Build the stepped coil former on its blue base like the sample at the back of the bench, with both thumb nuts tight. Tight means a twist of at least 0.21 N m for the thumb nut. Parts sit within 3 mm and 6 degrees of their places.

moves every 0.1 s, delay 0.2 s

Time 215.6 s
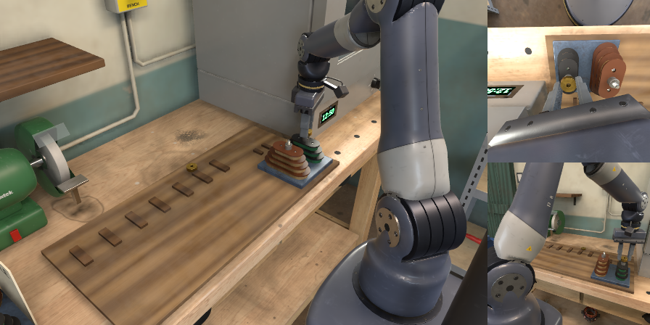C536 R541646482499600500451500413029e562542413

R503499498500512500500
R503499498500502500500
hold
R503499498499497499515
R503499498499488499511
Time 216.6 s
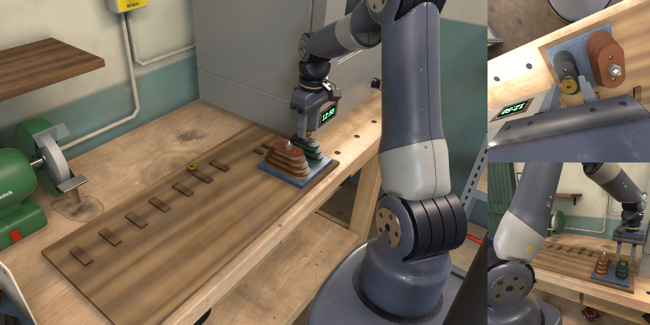C536 R542646481500600500438500421040e562541413

R500499500500449500500
R501499500500449500500
R501499500500449500500
R501499500500450500500
R500499500500450500500
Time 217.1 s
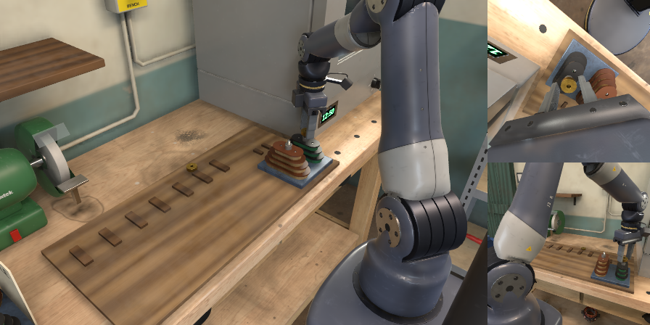C536 R542646482500600500529500404040e562542413

R500499500500449500500
R500500499500449500500
R501500499500448500500
R500500499500449500500
R500499500500450500500
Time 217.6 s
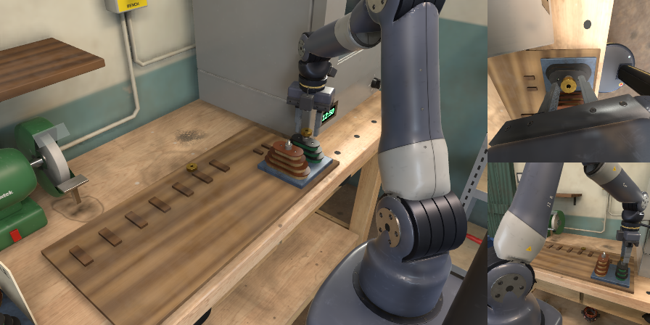C536 R542646482500600500595500468040e562542413

R500499499500449500500
R500499499500449500500
R500500499500448500500
R501500500500450500500
R501500500500450500500
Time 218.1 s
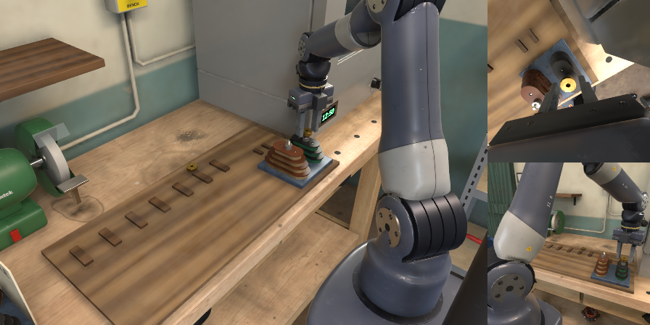C536 R542646482500600500580500561040e562541413

R501500500500449500500
R500500499500450500500
R500500499501451500500
R500499499501459500500
R501499499500471500460
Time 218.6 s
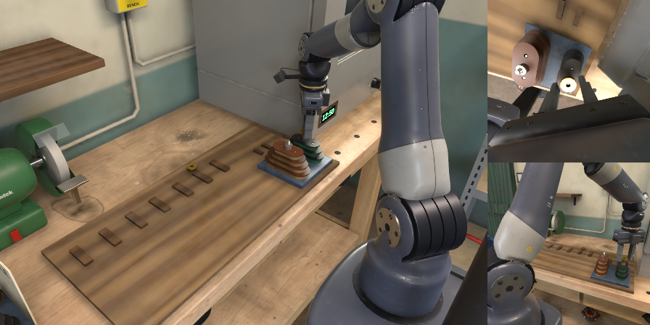C536 R542646482500600500497500600040e562542413

R501500500500491500500
R501501500500512500500
R501501499500533500500
R501501499500548500500
R501501499500555500500
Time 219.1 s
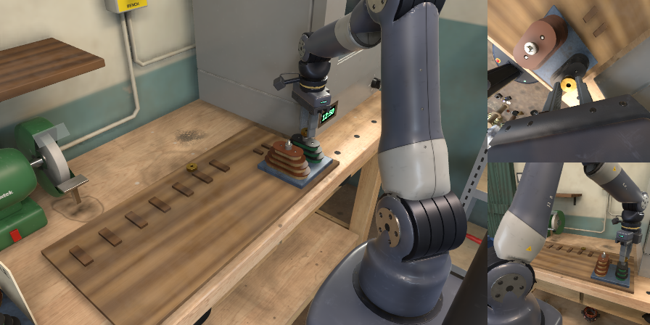C536 R542646482500600500462500593029e562541413

R501500499499556500500
R500500499499555500500
R500500500500555500500
R501500500500554500500
R501500500500555500500
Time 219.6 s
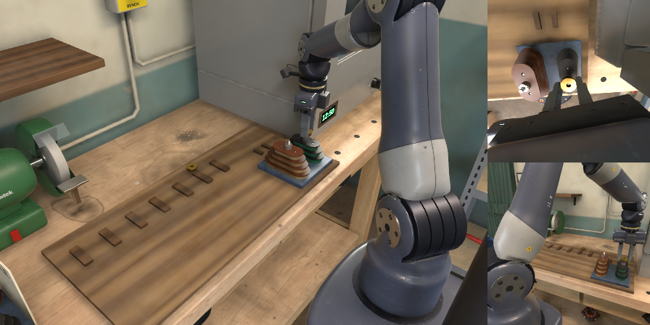C536 R542646482500600500555500583029e562541413

R501500500500554500500
R501500500500555500500
R501500500500554500500
R501500500500553501500
R502500500500555501500
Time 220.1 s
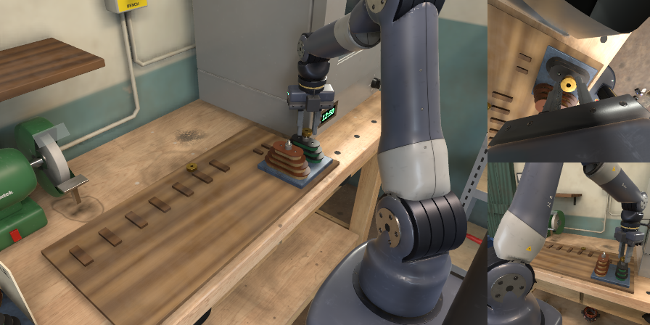C536 R542646481500600500600500495029e562542413

R502500500500554500500
R502500500500554500500
R502500500500555500500
R502500499500555500500
R502500499500554500500
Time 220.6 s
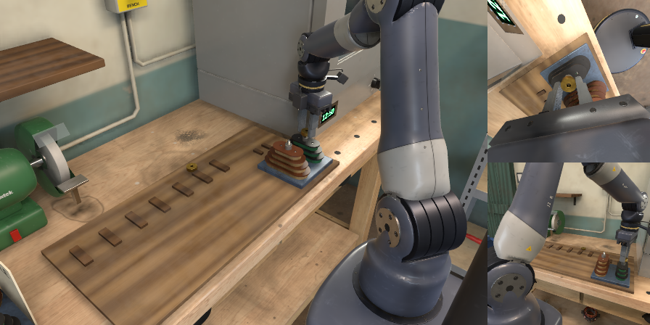C536 R542646481500600500549500413029e562542413

R503500499500554500500
R503500499500554500500
R503500499500555500500
R503500498499551499500
R502500498499532499500
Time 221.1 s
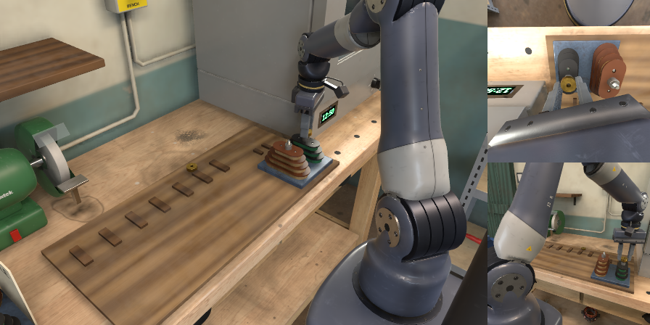C536 R542646482499600500451500413029e562541413

R502500498499512500500
hold
hold
R502500498500488500515
R502500498500474500511
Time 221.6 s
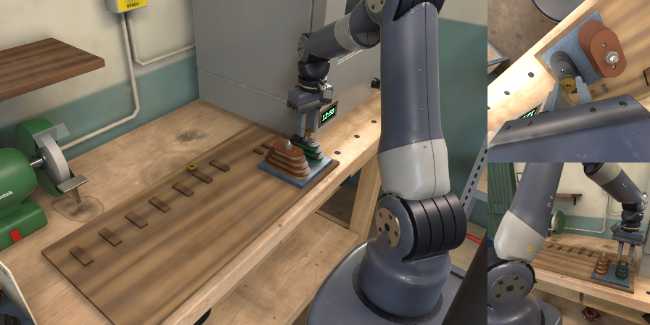C536 R542646482500600501415500447029e562542413

R502499499500462500500
R501499500500453500500
R500499500500449500500
R500500500500450500500
R500500500500450500500
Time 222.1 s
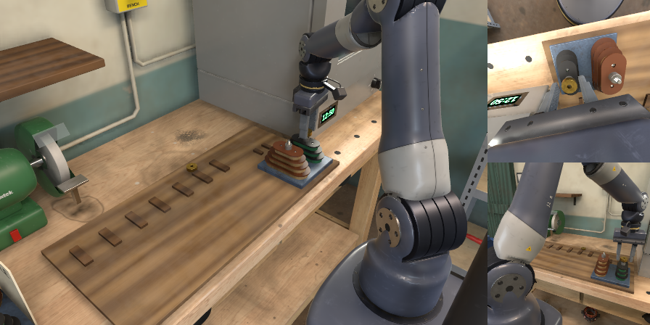C536 R542646481499600500454500411040e562541413

R500499499500449500500
R500499499500450500500
R500500499500449500500
R501500500500449500500
R501500500500449500500
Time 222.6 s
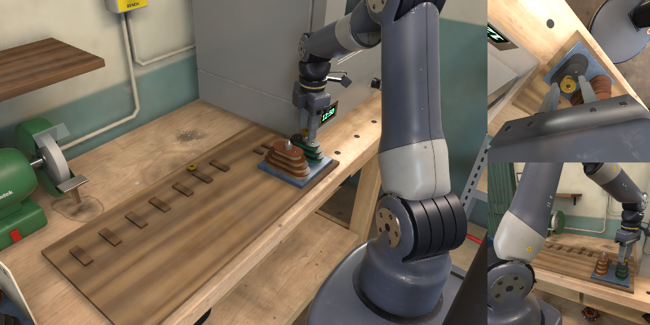C536 R542646481499600500546500411040e562541413

R500499500500448500500
R500499499500449500500
R500499499500449500500
R500500499500450500500
R500500500500449500500
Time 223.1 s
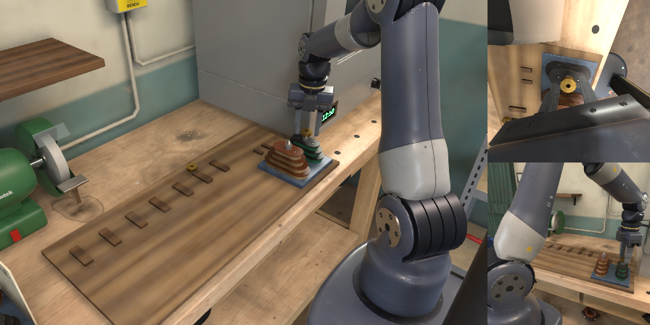C536 R542646482500600500599500488040e562542413

R501500500500448500500
R501500500500450500500
R501500499501449500500
R500499499501449500500
R500499500500449500500
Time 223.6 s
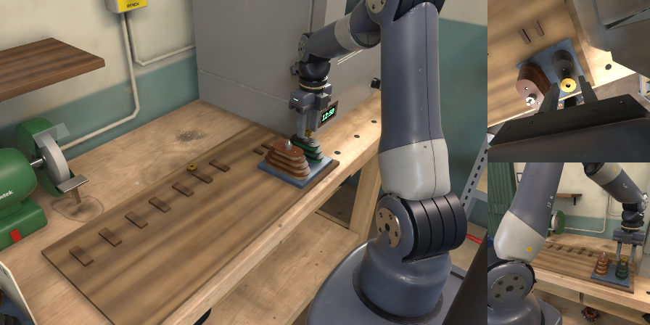C536 R542646482500600500567500574040e562542414

R500500500500450500500
R501500500500451500500
R501499500500458500500
R500499500500471500460
R500500499500491500500
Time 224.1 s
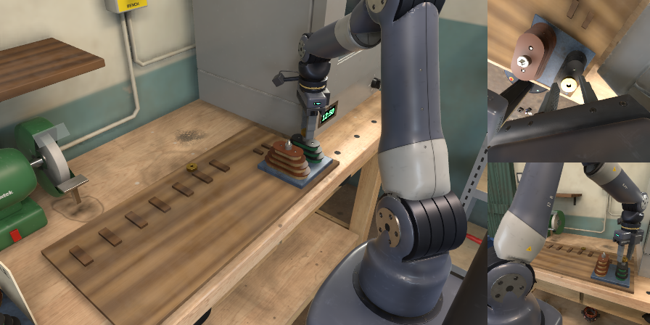C536 R542646482500600500478500598040e562542413

R501501499500512500500
R501500499500533500500
R501501499500548500500
R500500499500554500500
R500500499500555500500
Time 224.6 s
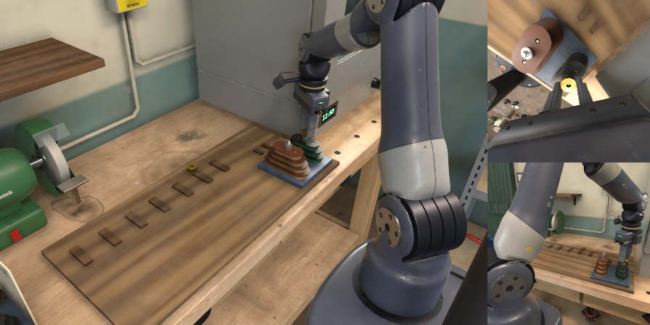C536 R542646482500600500477500597029e562542413

R500500499500554500500
R500500500500555500500
R501500500500553500500
R501500500500554500500
R501500500500555500500
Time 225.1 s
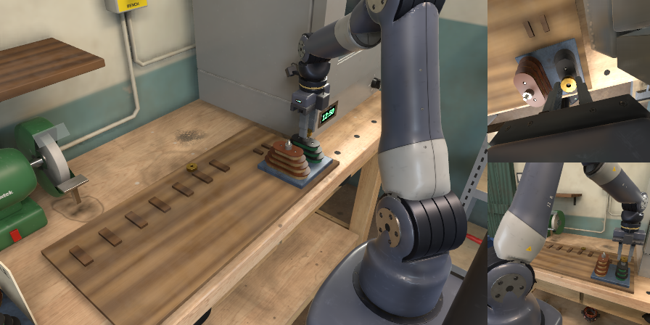C536 R542646482500600500571500571029e562542413

R501500500500555500500
R501500500500555500500
R502500500500554500500
R502500500500553500500
R502500500500554500500
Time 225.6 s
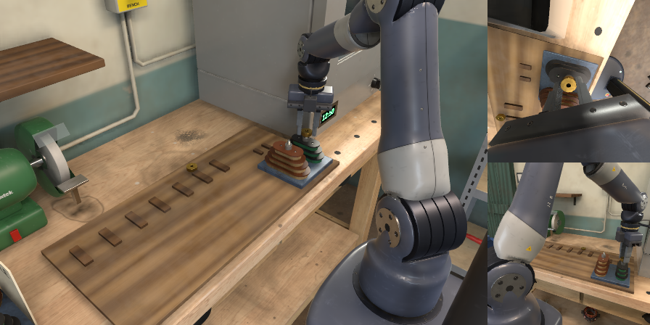C536 R542647481500600500597500475029e562542413

R502500500500555500500
R502500500500554500500
R502501500500554500500
R502501500500555500500
R502501500500554500500
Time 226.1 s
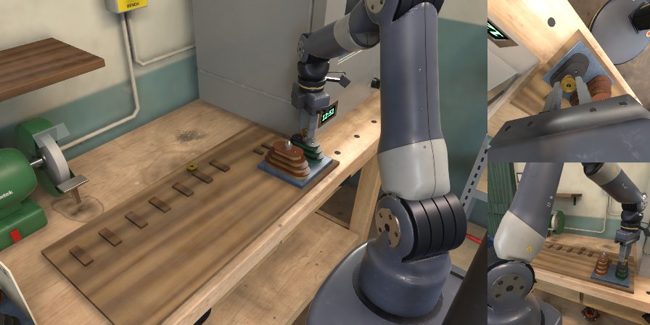C536 R542647481500600500531500405029e562542414

R502500499500555500500
R502500499500554500500
R502500499500551500500
R502500499500531500500
hold
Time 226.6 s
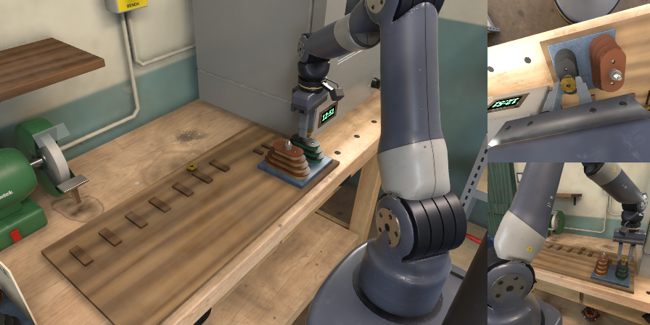C536 R542647482499600500434500425029e562542414

hold
hold
R502500499500488500515
R502500499500475500511
R501500499500463500500
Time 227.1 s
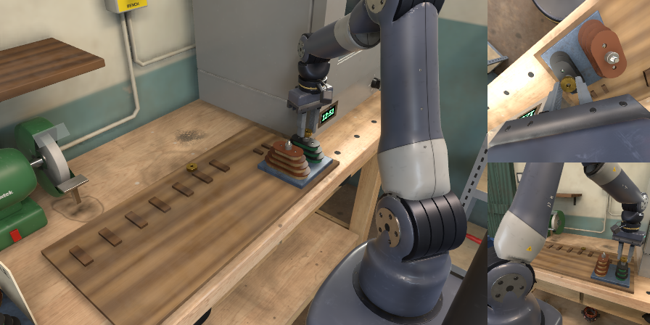C536 R542647482499600501416500446029e562542413

R500499499500454500500
R500499500500449500500
R500499500500449500500
R500500500500450500500
R500499499500449500500
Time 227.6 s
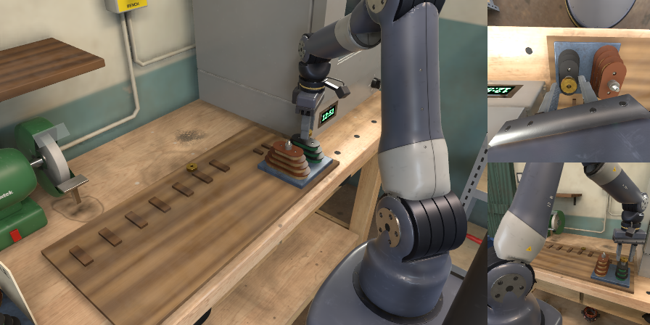C536 R542647481499600500472500404040e562542413

R500499499500449500500
R500499499500449500500
R501500500500450500500
R501500500500449500500
R500500500500449500500
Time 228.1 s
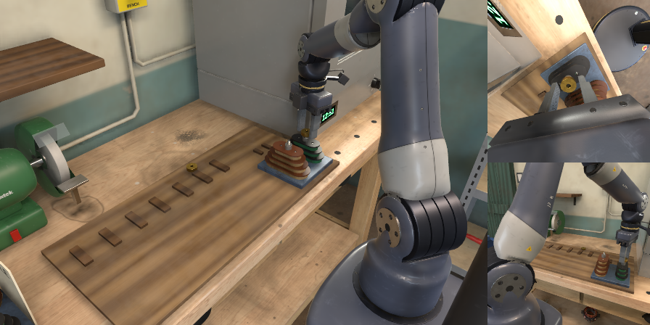C536 R542647481500600500562500422040e562542413

R500500499500449500500
R501500499500449500500
R501499500500449500500
R500499500500450500500
R500500500500449500500
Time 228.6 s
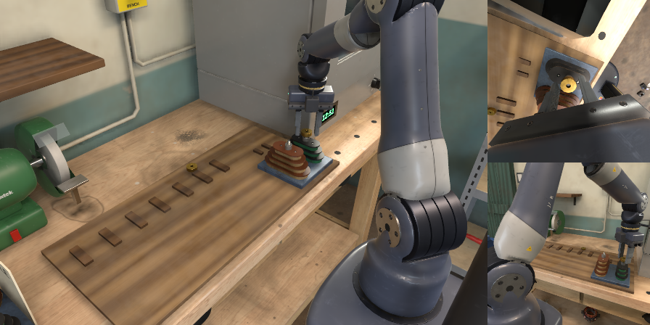C536 R542647482500600500600500507040e562542414

R501500499500449500500
R501500499500449500500
R501499499500449500500
R500499500500449500500
R500499500500449500500
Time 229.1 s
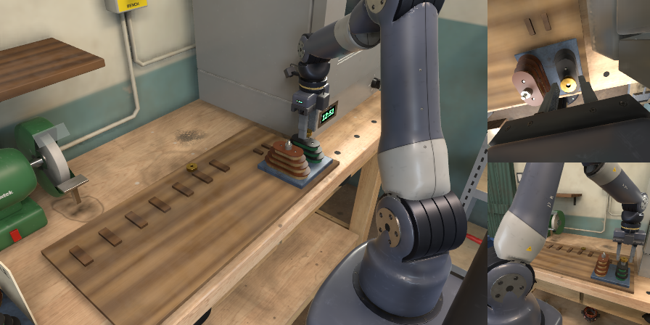C536 R542647482500600500552500586040e562542414

R500500500500451500500
R500500499500460500500
R500499499500471500460
R501499500500491500500
R501500500500512501500
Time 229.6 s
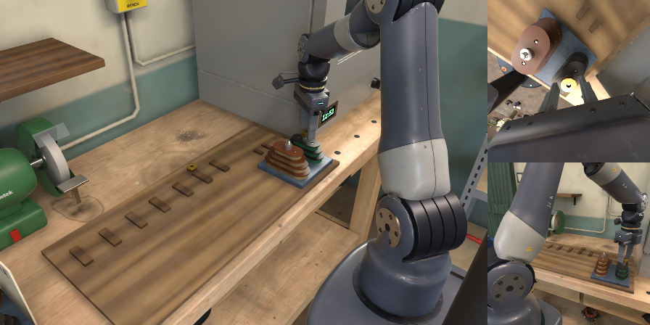C536 R542647482500600500465500594040e562542414

R501501499500533500500
R501501499500547500500
R501501499500552500500
R501501499500551500500
R501501500500551500500
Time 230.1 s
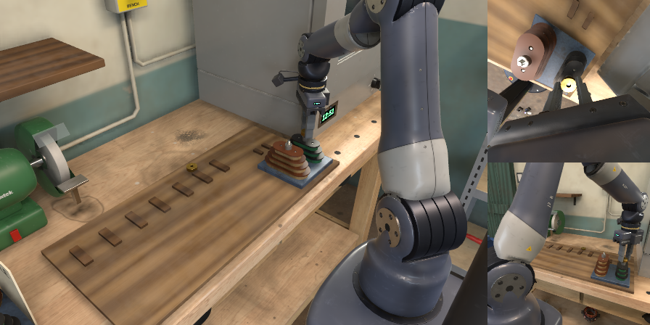C536 R542647482500600500496500600028e562542414

R501501500500550500500
R501501500500549500500
R501501500500549500500
R501501500500550500500
R501501500500550500500
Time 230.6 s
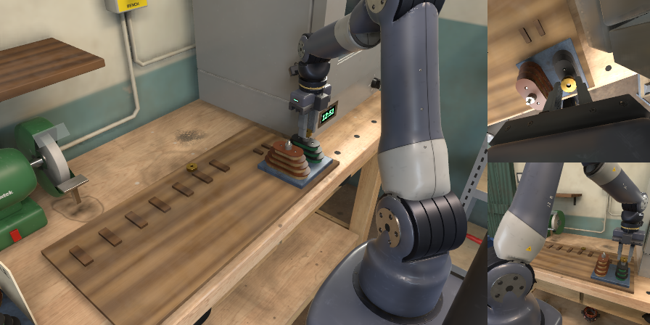C536 R542647482500600500578500562028e562542413

R501501500500551500500
R501501500500550500500
R501501500500550500500
R501501500500550500500
R501501500500551500500
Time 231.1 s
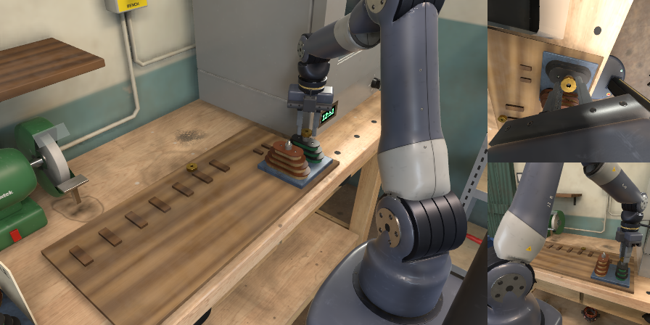C536 R542647482500600500597500474028e562542413

R501501500500550500500
R502501500500551500500
R502500499500549500500
R502500499500544500500
R502500499500534500500
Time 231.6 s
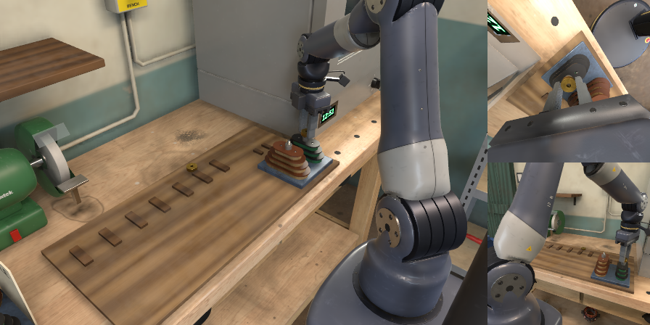C536 R542647481500600500538500407028e562542414

R502500499500520500500
R502500499500508500500
hold
hold
R501500499500513500500
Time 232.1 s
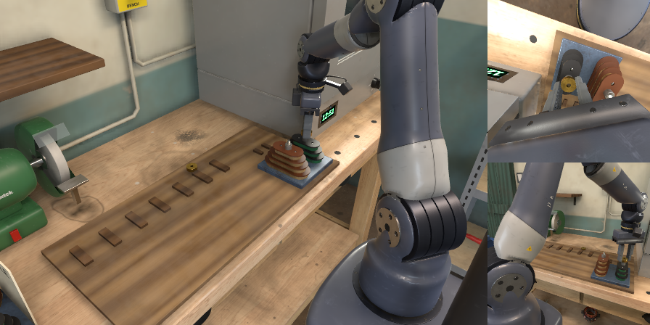C536 R542647481500600500489500401028e562542414

R501500499500525500500
R501500499500530500500
R501500499500532500500
R501500499500534500500
R501500500500533500500
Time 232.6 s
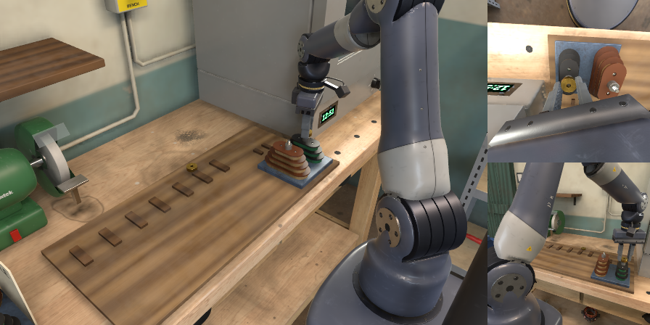C536 R542647481500600500461500408028e562542413

R501500500500529500500
R501500500500525500500
R501500500500515500500
hold
hold
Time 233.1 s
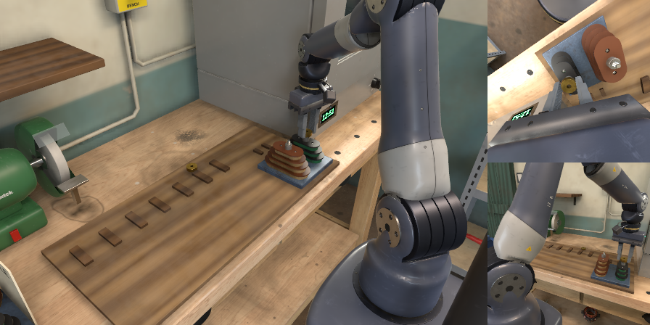C536 R542647481500600500418500442029e562542414

R500500501500500500515
R500500501500500500512
hold
hold
R501498499
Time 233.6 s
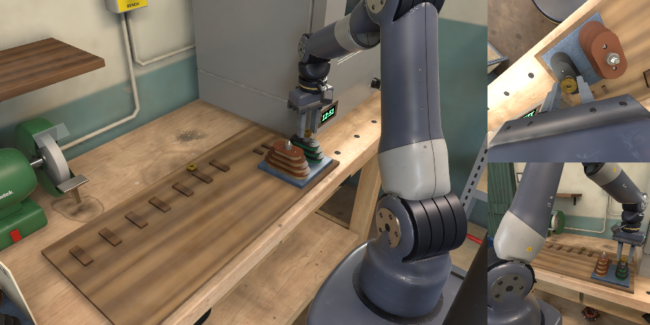C536 R542647481500600500416500446038e562542414

R501492499
R499486499500499500500
R494483499500495500500
R488484497500489500504
R483490496500484500500
